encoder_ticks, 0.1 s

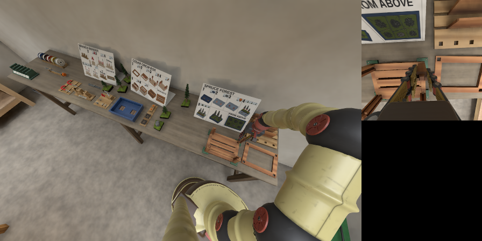R joints -8 15 35 97 0 33 -8, 546 73 109, 0 0 -100, 28 -96 0, 25. Torso joints 305. Base. Camera 29 234 928, 37 30 -88, 62 -78 0
1957,2219,2446,3152,2047,2420,1957,25,305,0,0,2048

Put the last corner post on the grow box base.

1957,2222,2447,3152,2048,2417,1957,0,305,0,0,2048
